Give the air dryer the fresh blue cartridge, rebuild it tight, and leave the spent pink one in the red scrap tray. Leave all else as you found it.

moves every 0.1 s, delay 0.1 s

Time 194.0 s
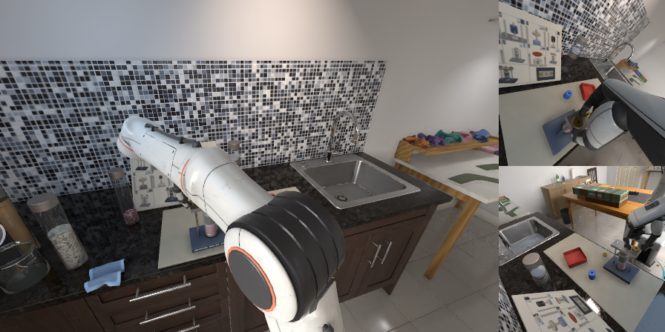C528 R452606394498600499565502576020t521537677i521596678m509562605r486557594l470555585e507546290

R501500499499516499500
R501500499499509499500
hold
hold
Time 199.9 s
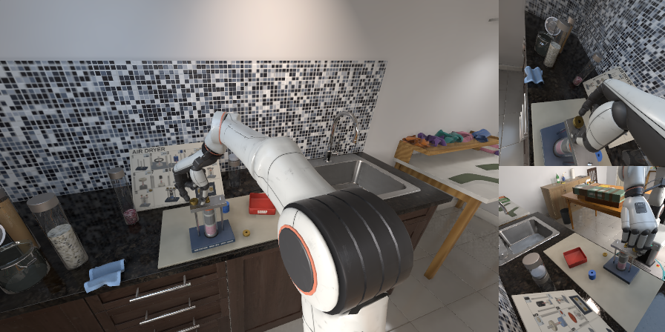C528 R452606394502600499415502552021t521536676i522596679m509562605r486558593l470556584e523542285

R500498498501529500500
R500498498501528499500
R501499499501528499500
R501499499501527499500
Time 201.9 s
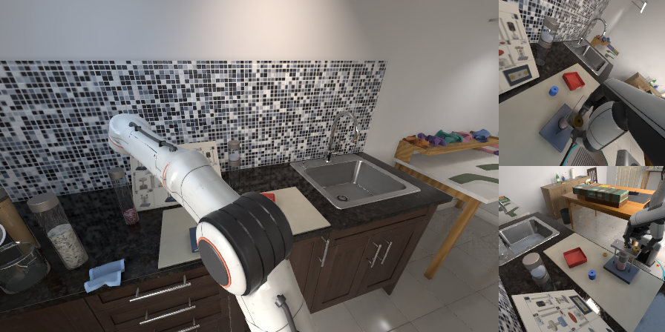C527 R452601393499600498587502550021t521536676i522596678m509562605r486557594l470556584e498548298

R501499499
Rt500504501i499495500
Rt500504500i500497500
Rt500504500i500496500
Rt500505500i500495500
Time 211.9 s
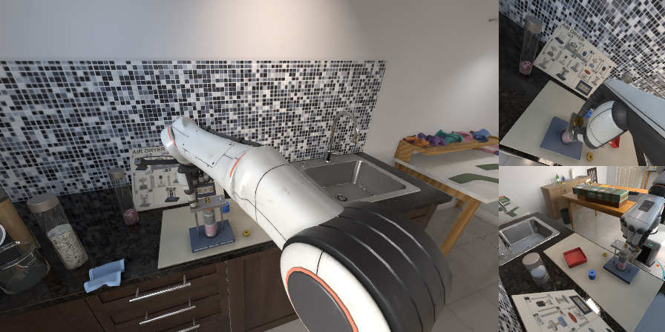C528 R452606394504600498473503596011t521544676i522588678m509564589r486560580l469560573e522541278

R501499499500473502500
R501499499500472502500
R501499499500473502500
R501499499500472502500
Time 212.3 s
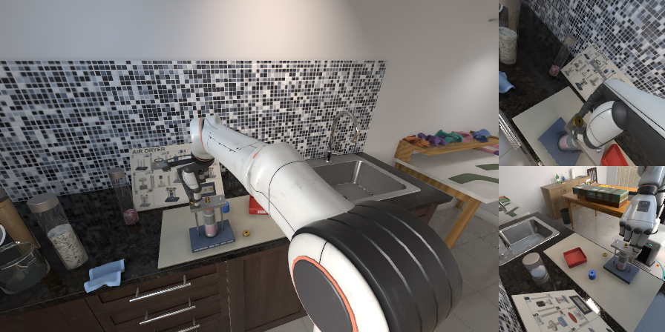C528 R451606394503600500432503573011t521544676i522588678m509564589r486560580l469560573e524541280

R501499499499471501500
R501499499499471501500
R501499499499472501500
R501499499499473501500
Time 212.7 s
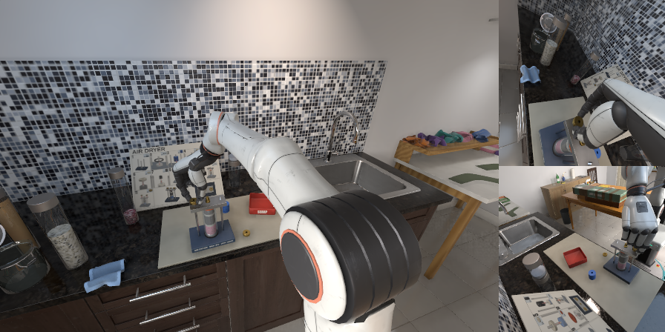C528 R451606394503600501409502541011t521544676i522588678m509564589r486560580l469560573e522542286

R501499499499479501500
R501499499499487500500
R501499499499494500500
hold
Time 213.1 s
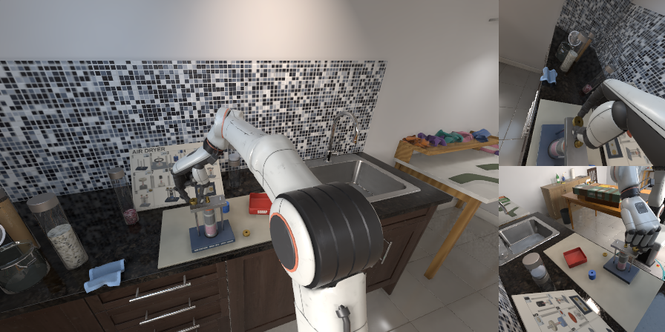C528 R451606393502600502401502515011t522544676i522588678m509564589r486560580l469560573e520545296

hold
Rt502514496i502485495r499501500
Rt501506498i501494498
Rt500499500i500501500r500499500
Rt500499500i500501500r501500500
Rt500498500i500501500
Rt500498500i500502500
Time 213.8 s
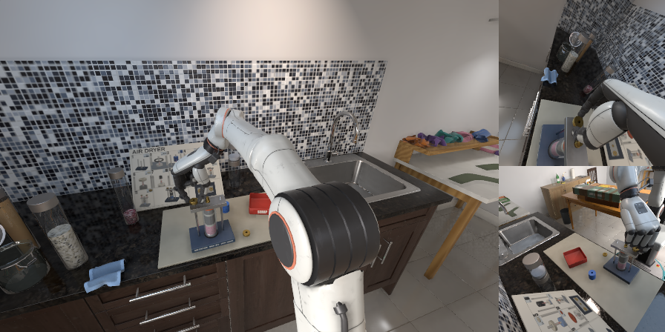C528 R451606393502600501401502515014t521541676i522590679m509564589r487560580l469560573e520546296

Rt500496500i499505500m500500501l500500501
Rt500495500i499507499m500501505r499498506l500500504
Rt500497500i499505499m500498509r499498505l501497507
Rm500498511r499498510l502495506
Rm500499506r500499507l501497506
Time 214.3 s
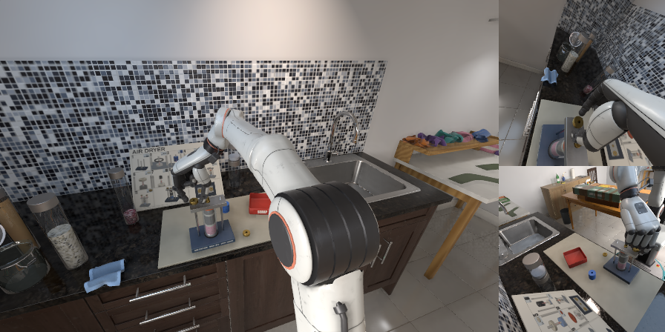C528 R451606394502600501401502515022t521537676i522597678m509563596r486558585l469558578e520546296

R502499499500503500500i500499500m500500503r500499506l500499505
R502499499500508500500m500500503r500500503
R501499498500517500500m500500503r500500503l500500502
R501499498500525500500m500500503l501500501
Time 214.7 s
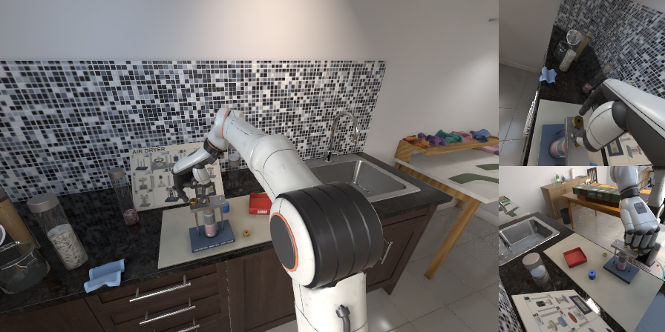C528 R452606394502600501402502521022t521537676i522597678m509562600r486557592l469556583e520545295

R501498498501529500500m500500503
R501498499501530500500
R500498499501529500500m500500502
R500498499502528500500
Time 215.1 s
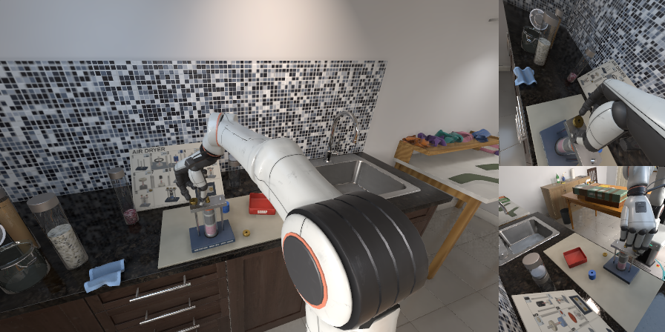C528 R452606394502600498423503563021t521537676i522597678m509562604r486557594l470555584e523541282

R500498498502528499500
R501498498501528499500
R501499498501528499500
R500499499501528499500
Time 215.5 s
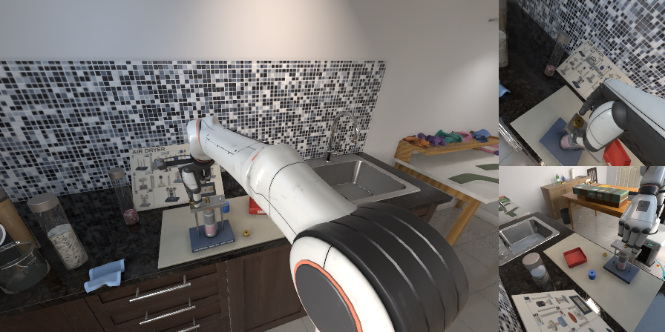C528 R452606394501600498457503590021t521537676i522597678m509562605r486557594l470555584e524540277

R500499499501530499500
R501500499500533499500
R500499499500536499500
R500499499500538498500
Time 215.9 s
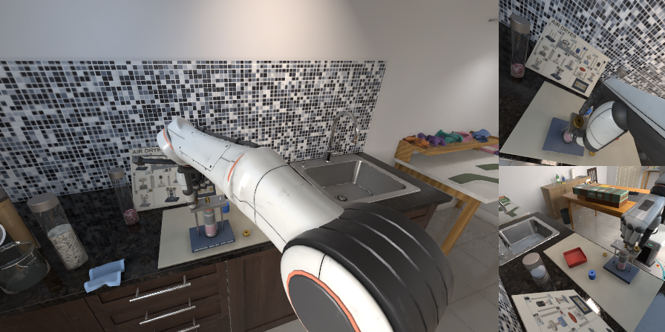C528 R452606394500600497497503600021t521537676i522597678m509562605r486557594l470555584e521541278

R500500499500539498500
R501500499500540498500
R501500499499539498500
R500500499499535499500
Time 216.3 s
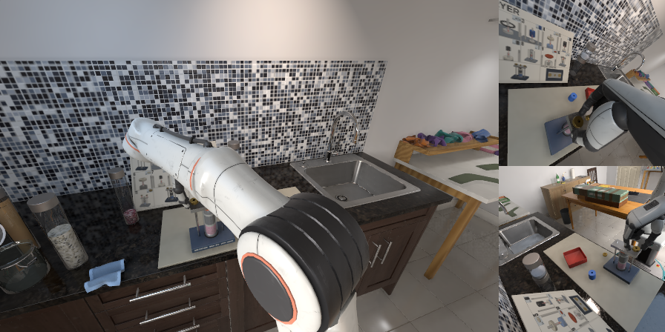C528 R452605394499600499560502580021t521537676i522597678m509562605r486557594l470555584e507546290

R500501499499529499500
R501501498498520499500
R501501498498512499500
R501500499
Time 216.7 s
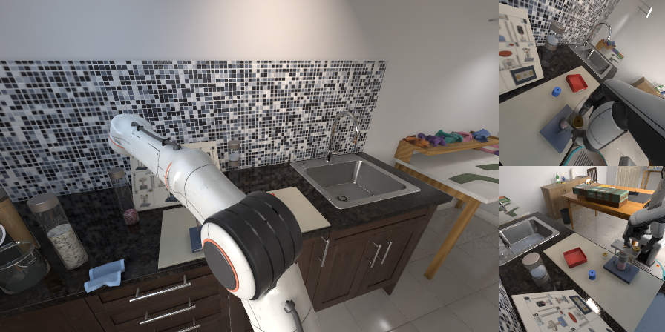C527 R452601392498600499586502552021t521537676i522597678m509562605r486557594l470555584e499547298

hold
hold
Ri499501500
Rt500504500i499497500
hold
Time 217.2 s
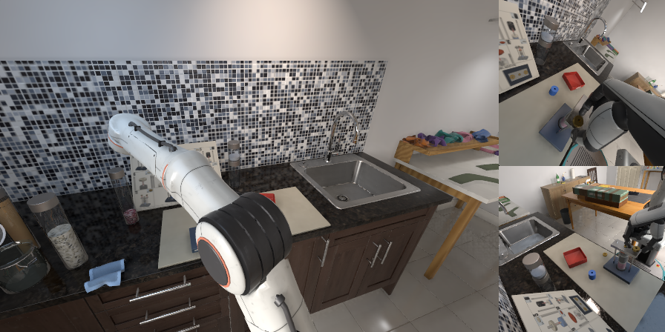C527 R452601392499600498587502550021t521537676i522597678m509562605r486557594l470555584e498548298

Rt500504500i500496500
Rt500503500i500496500
Rt500503500i500496500
Rt500503500i500496500
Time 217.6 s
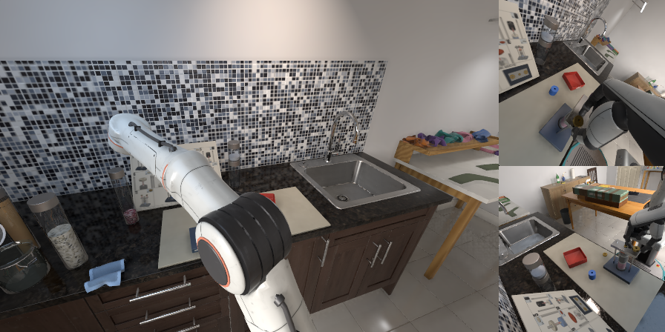C527 R452601392499600498587502550014t521542676i521593678m509562605r486557594l470555584e498548298

Rt500503500i501495500
Rt500499500i500499500
R502499499500497500500t500506498i501493498m500500499r500500498l500500499
R502499499500493500500t501512497i502487496m500499495r500500496l500500496
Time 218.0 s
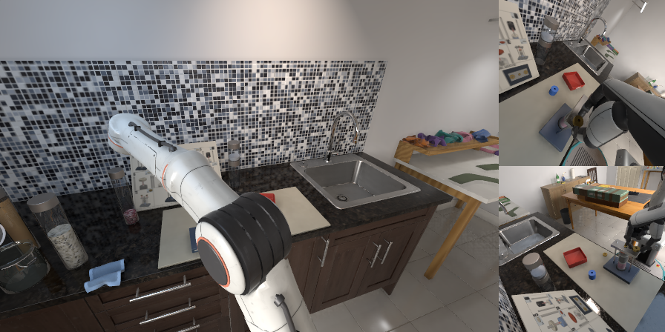C528 R452606393499600498586502551012t521543676i522591678m509562605r486557594l470555584e498553299

R502498499500486500500t501517495i502483495r500500496l501500496
R501498499500479500500m500500495r500500496l501501496
R501498500501472501500m500500495r500500496l501501496
R502498500501467501500r500500496
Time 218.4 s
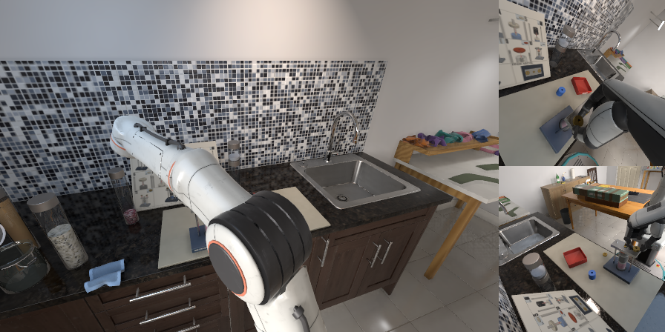C528 R452606394501600497567502575010t521545676i522590678m509562599r486557588l470556579e505547292

R502498500501464501500t502516496m500500496r500501496l500501497
R501498500501464502500m500500496r500501496l500501497
R501498500501464502500
R501498500501465502500m500500496r500501496l500501497
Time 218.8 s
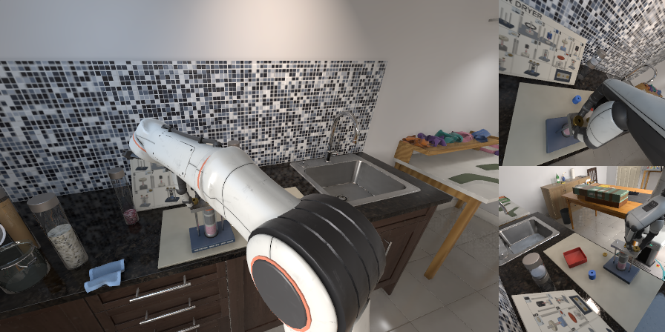C528 R452606394502600497524503597010t521544676i522589678m510562594r486558584l470557576e515543284

R501498499501466502500
R500499499501467502500m500501497r499501497l500501498
R500499500500468502500
R501498500500471502500m499502498r499502499l500501499
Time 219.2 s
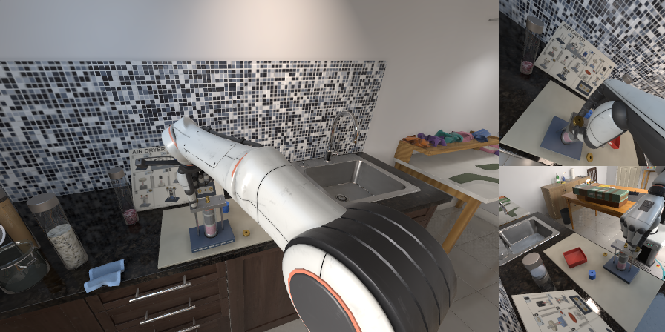C528 R452606394504600498466503594010t520545676i522590678m510563590r486559580l469559573e523541278

R501498500500473502500
R500499499500473502500
R500499499500473501500
R500498500500472501500
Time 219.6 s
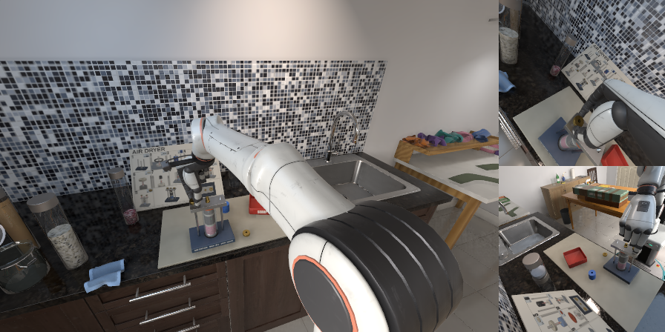C528 R452606394504600500431503572011t520545676i522590678m509564589r485560580l469559572e523541280

R500498500500471502500
R500499499499471502500t504516495r500501499
R500499499499472501500
R500499499499474500500
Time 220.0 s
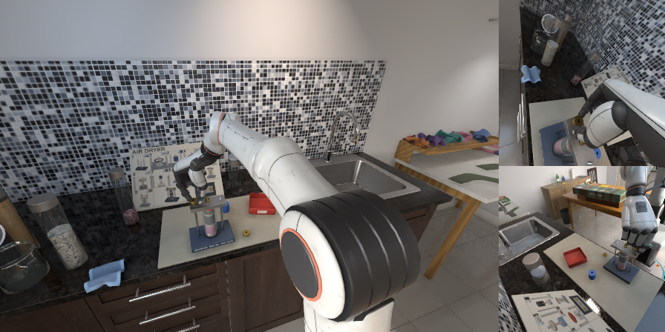C528 R451606394503600502407502536011t522544676i522589678m509564589r486561580l469559572e522543289

R500499498499480500500
R500498498499488501500
R501498498499494501500
hold
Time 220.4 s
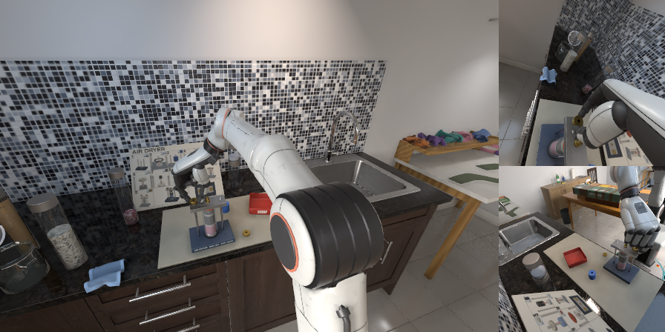C528 R452606394502600502401501515011t523544676i522589678m509564589r486561579l469559572e520545295

hold
Rt501513497i502488497
Rt500505499i500495499
Rt500499500i500501500
R500499498t500499500i500501500
Rt500499500i500502500
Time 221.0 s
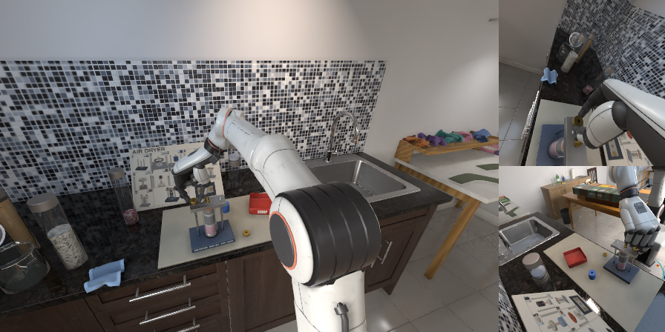C528 R451606394501600501401501514013t522542676i521590678m509564589r486561579l469559572e520546296

Rt501499500i500502500
Rt501497500i500504500
hold
hold
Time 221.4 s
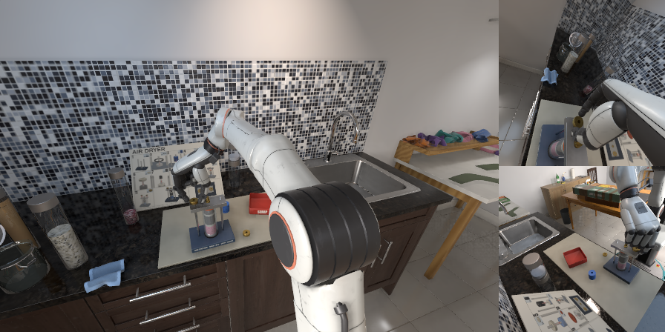C528 R451606394501600501401501515018t523540677i522594678m509564589r486561579l469559572e520546296

Rt500498500m500499506r500500504l501498504
Rt499499500i500501500r500498505l500498504
R502499499500504499500t499499500m500498511r500497510l501497508
R501499499500509499500t499499500m500500507l500499505
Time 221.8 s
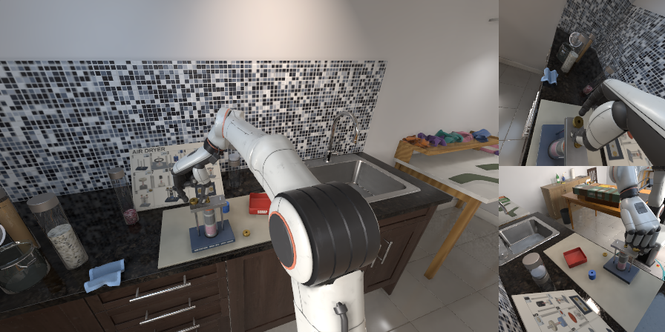C528 R452606394502600501401502517020t522538677i522596678m509562595r486559585l469557577e520545295

R501498498500518500500m500501506r500500505l501500505
R501499498500526500500m500500503r500500503l500500502
R501498498501529500500m500500503r500500503l500500502
R501498499501530500500m500500503l500500502
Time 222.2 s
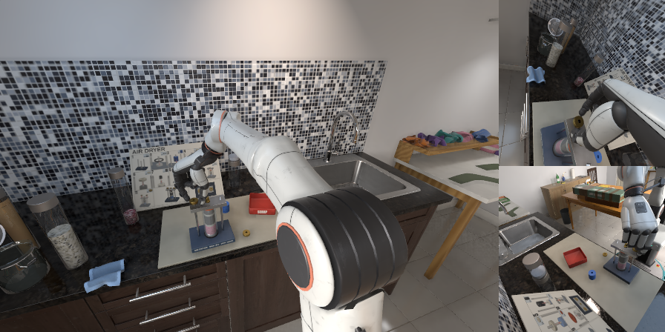C528 R451606394503600499413503550021t522537677i522596678m509562602r486558591l469556582e522542286

R501498499501529500500m500500503r500499502l501500502
R501499499502528500500m500500503
R501499498502528500500l501499501
R501499498501528499500l500499501
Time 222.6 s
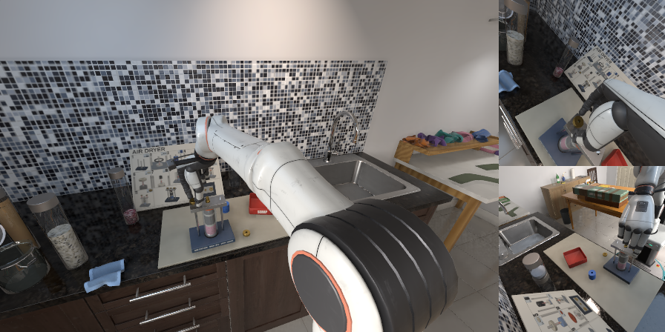C528 R452606394502600498439502579021t522537677i522596678m509562605r486557593l470556583e524541280

R500499498501528499500l500499501
R500499499501528499500
R501499499501530499500
R501499499500533499500
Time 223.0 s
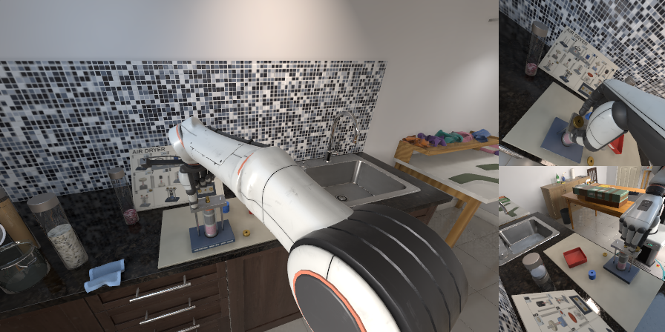C528 R452606394501600498479502598021t522537677i522596678m509562605r486557594l470555584e523541277

R500499499500536499500
R500499499500538498500
R500500499500540498500
R501500499499541498500
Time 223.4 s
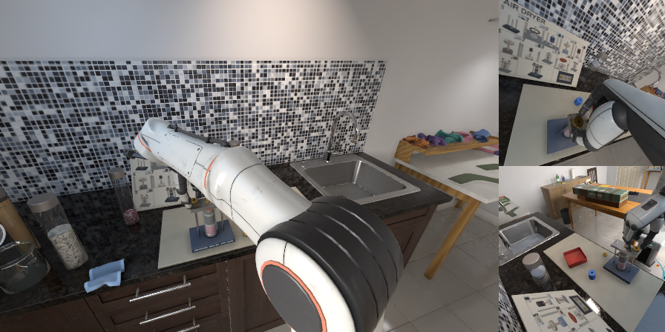C528 R452605394499600498534502594021t522537677i522596678m509562605r486557594l470555584e517542282

R501501499499538498500
R500501499499534498500
R500501499499528499500
R501501499499519499500
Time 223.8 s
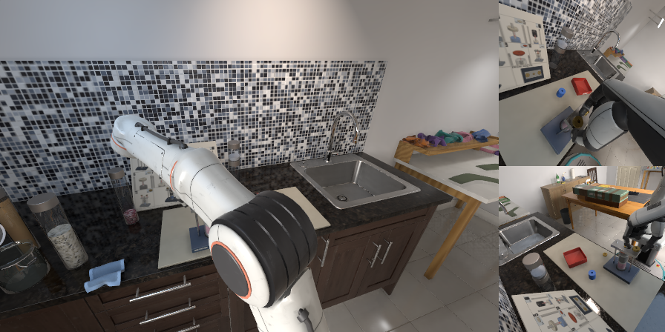C527 R452601393498600499581502558021t522537677i522596678m509562605r486557594l470555585e501545295

R502500499498511499500
hold
hold
R501500499500500500500
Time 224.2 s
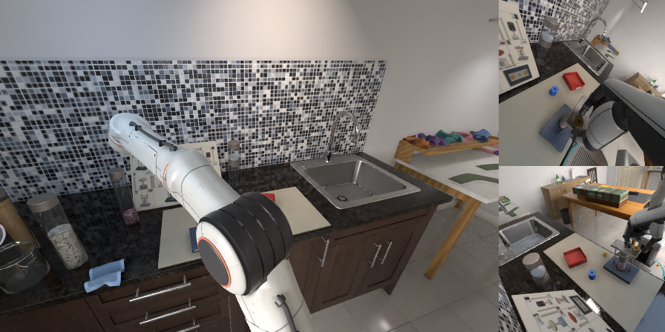C527 R452601393499600498587502550021t522537677i522596678m509562605r486557594l470555585e498548298

Ri499500500
hold
Rt500504500i500496500
Rt500505500i500495500
Ri500495500
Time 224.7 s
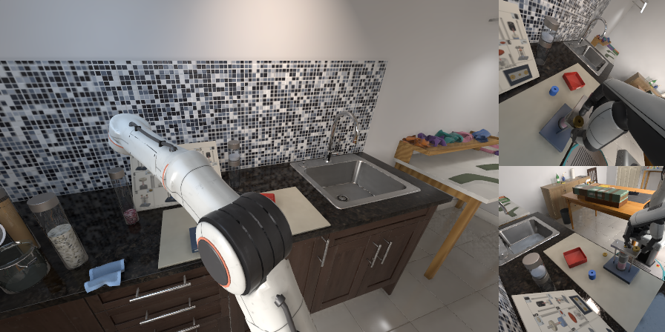C527 R452601393499600498587502550018t522539677i522595678m509562605r486557594l470555585e498548298

Rt500504500i500495500
Rt499504500i500495500
Ri500499500
R502498499500499500500t500502499i500496499
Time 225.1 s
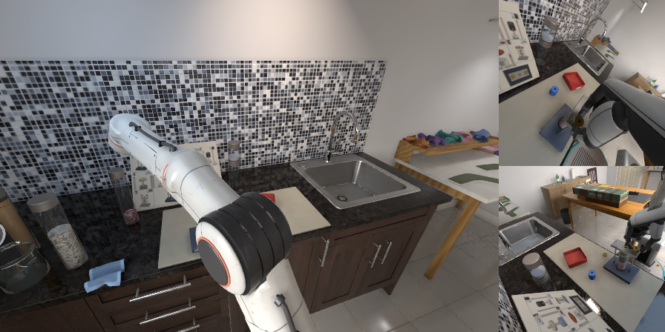C528 R452606394499600498587502550012t522543677i522591679m509562605r486557594l470555585e498553299

R502499499500496500500t501508498i501489497m500500497r500501497l501501498
R502499499500489500500t501514496i502483495m500499495r500500496l501501496
R501498499500481500500t501516495i503482494r500500496
R501498499500474500500t501518495i503482495m500500495r500500496l501501496
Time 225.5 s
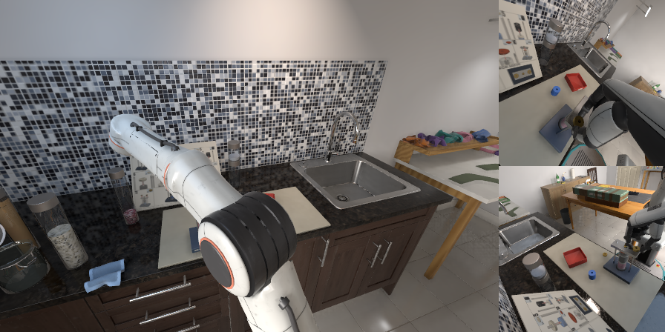C527 R452601393500600497580502560010t522544676i522589678m509562602r486557590l470556582e502545295

R501498499501468501500m500500495r500500496l501501497
R501498499501465501500r500501496l501501497
R501498499501465501500m500500496r500501496l500500497
R501498499501464502500m500500496r500501496l500500497
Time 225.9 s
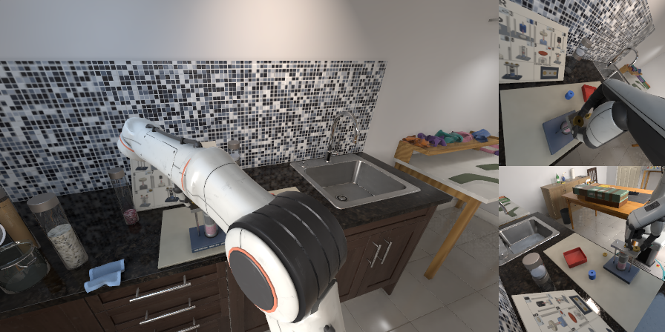C528 R452606394502600497543502590010t522544676i522589678m509562597r486558586l471557578e513543285

R501498499501464502500m500500496r500501496l500500497
R501498499500465502500m500500496r499501496l500501497
R501498499500466502500
R501498499501467502500i503482494m500501497r499502498l500501498
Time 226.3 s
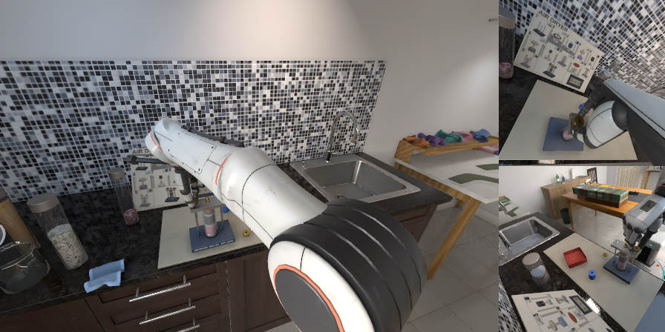C528 R452606394503600497490503599010t522544676i522589678m510562592r486559581l470558574e522541278

R501498499501469502500
R501498499500471502500m500502498r500502499l500501499
R501499500500472502500
R501499500500473502500
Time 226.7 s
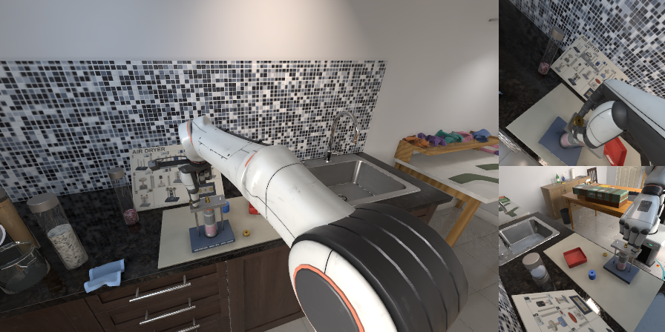C528 R452606394504600499450503587010t522544676i522589678m510563589r486560580l469559572e524541278

R501498499500472501500
R501498500500471501500
R501498500499470502500
R501498500499471501500
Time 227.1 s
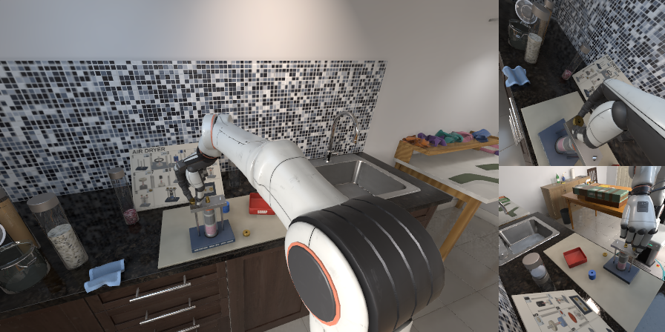C528 R452606394504600501419503558011t522544676i522589678m510564589r486561580l469559572e523542283

R501498500499472501500
R501498499499478501500
R501498500499485501500
R501498499499492500500
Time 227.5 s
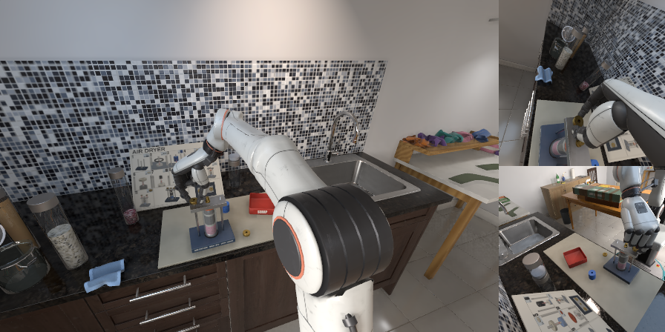C528 R452606394502600502402502519011t523544676i522589678m510564589r486561580l469559572e520545295

hold
hold
hold
hold
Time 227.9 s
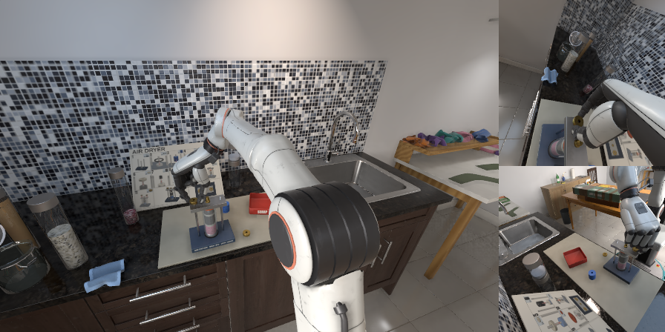C528 R452606394502600501401502515011t523544676i522589678m510564589r486561580l469559572e520546296

hold
R501498499
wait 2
Rt500512497i502487497
Rt500503499i501496499
Rt500499500i500501500
Rt500499500i500501500
Rt500498500i500502500
Rt500498500i500502500
Rt500495500i500506500m500500503r500499502l500499502
Rt499496500i499505500m500498507r500499505l501498505
Rm499497511r500498505l502496506
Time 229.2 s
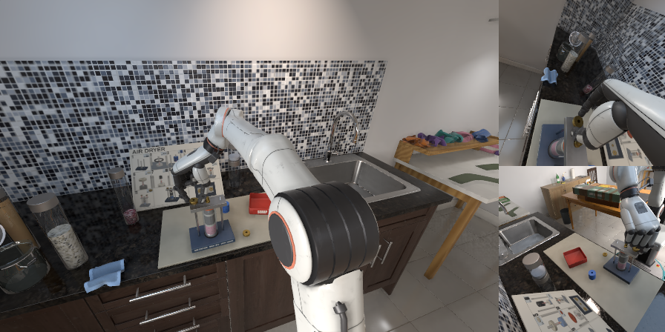C528 R451606394502600501401502515019t523539677i522594679m510564590r486560581l469559573e520546296

Rm499498511r500498509l501498507
Rm500497506
R501499499500504500500m500500503r500500505l500500504
R501499499500511500500m500501503r500500503
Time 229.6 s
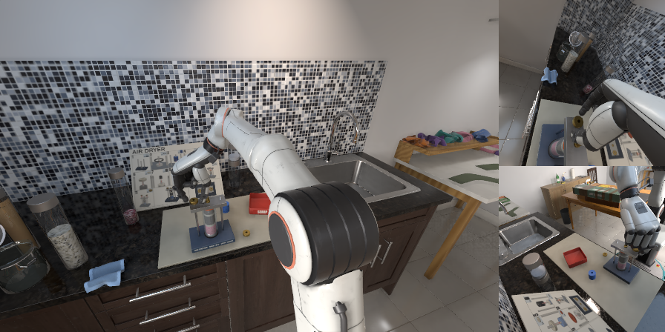C528 R451606394502600501401502516020t522537677i521597679m509560602r486557590l469556581e520545296

R501498498500519500500m500501502r500500503l500500503
R501498498501526500500m500501503
R501498498501529500500
R501498498501530500500
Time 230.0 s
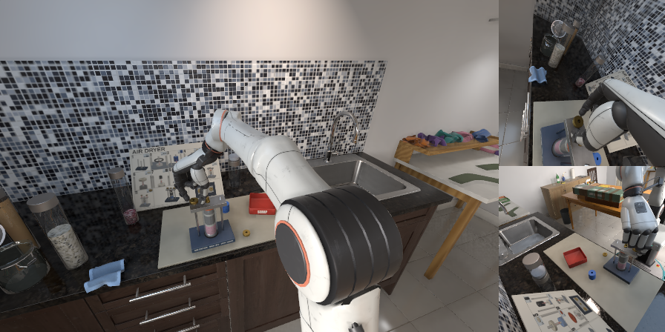C528 R451606394503600499411503546020t522537677i521597679m509561604r486558593l469556584e522542286

R500498498501530500500
R500498499502528500500l501499500
R501498499502528500500
R501499498501528499500
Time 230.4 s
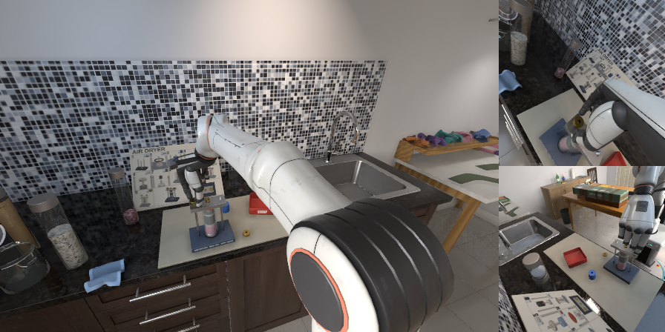C528 R451606394502600498440503580021t522537677i521597679m509561605r486558593l470556584e524541278

R501499498501528499500
R500499499501528499500
R500499499501531499500
R500499499500534499500
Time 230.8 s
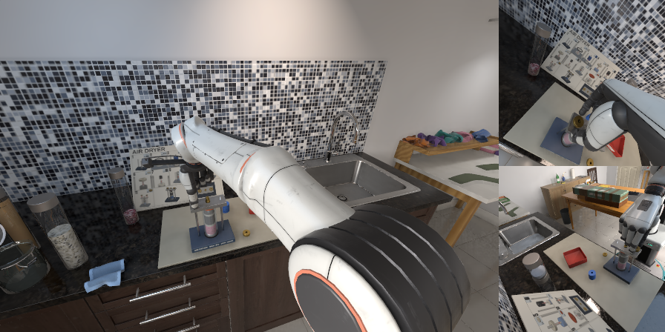C528 R452606394501600498475502597021t522537677i521597679m509561605r486558593l470555584e523541277

R501499499500536498500
R501499499500539498500
R500499499500540498500
R500500499500540498500
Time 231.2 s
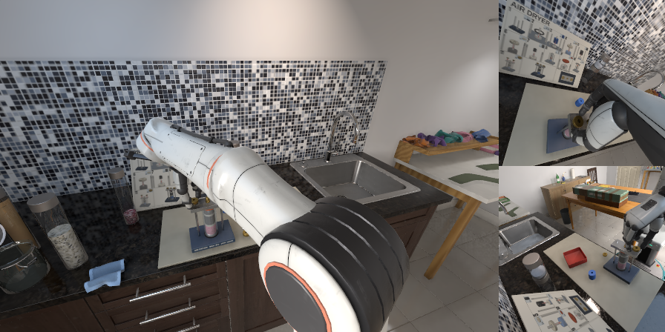C528 R452605394499600498537502593021t522537677i521597679m509561605r486558593l470555584e513544285

R500501499499538499500
R500501499499534499500
R501500499498526499500
R501500499498517499500
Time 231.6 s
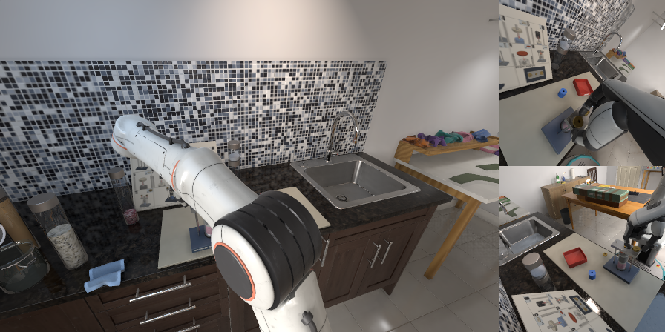C527 R452600393498600499580502560021t522537677i521597679m509561605r486558593l470555584e501546296

R502500499499509499500
R501500499499504499500
R501499499
hold
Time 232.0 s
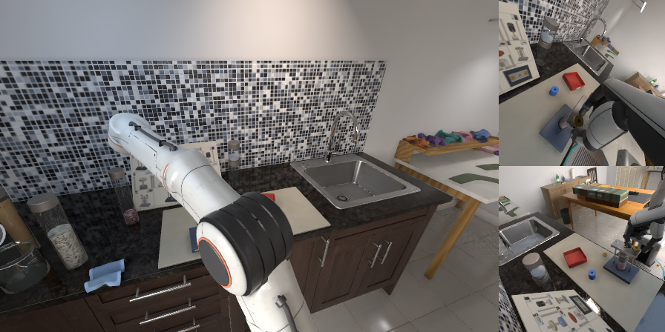C527 R452600393499600498587502549020t522537677i521597679m509561605r486558593l470555584e498548298

hold
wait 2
R502500499
hold
hold
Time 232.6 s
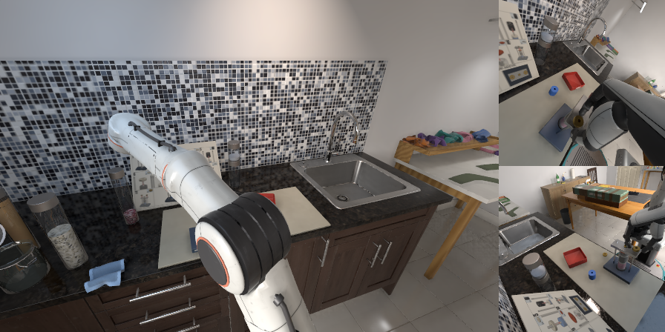C527 R452601393499600498587502549020t522537677i522597679m509561605r486558593l470555584e498548299

Ri500499499
hold
Rt500503500i500496500
Rt499505500
hold
Rt499504500i500494500
